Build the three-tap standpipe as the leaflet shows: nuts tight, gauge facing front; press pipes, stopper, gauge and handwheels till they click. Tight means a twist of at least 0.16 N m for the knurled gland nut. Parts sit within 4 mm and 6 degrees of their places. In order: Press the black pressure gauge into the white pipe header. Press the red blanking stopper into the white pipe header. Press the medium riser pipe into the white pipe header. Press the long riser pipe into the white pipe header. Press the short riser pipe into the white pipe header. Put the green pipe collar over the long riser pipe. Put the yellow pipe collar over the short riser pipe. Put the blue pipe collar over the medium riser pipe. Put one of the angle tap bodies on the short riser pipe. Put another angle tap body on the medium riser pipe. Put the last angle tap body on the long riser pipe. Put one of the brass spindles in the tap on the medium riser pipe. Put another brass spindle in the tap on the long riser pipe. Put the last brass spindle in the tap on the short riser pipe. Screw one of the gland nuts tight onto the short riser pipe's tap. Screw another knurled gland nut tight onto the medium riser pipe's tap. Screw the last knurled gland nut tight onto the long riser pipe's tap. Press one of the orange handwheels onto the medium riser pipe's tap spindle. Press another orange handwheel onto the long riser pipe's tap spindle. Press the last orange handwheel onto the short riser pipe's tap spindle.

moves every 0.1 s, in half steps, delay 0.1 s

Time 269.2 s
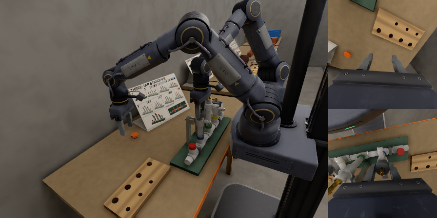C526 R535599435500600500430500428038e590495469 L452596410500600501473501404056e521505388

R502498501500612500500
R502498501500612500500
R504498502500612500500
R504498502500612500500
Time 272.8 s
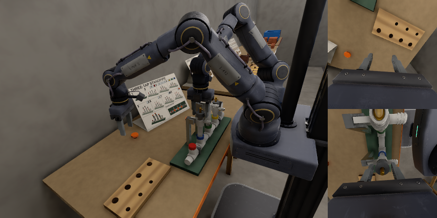C526 R535600435500600500591500458051e584499480 L452596410500600501473501404056e521505388

R504500502500392500500
R504500500500390500500
R503500499500390500500
R504500502499390502500
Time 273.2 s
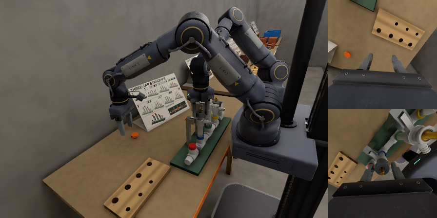C526 R535600435500600500594500534051e580503487 L452596410500600501473501404056e521505388

R504498502499392502500
R504498502502392501500
R503500499502390501500
R503500499500390500500
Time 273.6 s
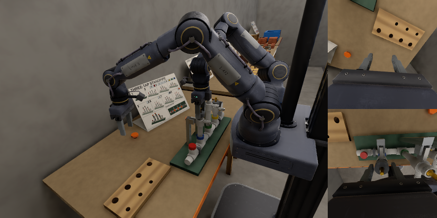C526 R535600436500600500542500591051e577508493 L452596410500600501473501404056e521505388

R504500502500392500500
R504498502500398500500
R504498500500434500500
R503498499500472500500
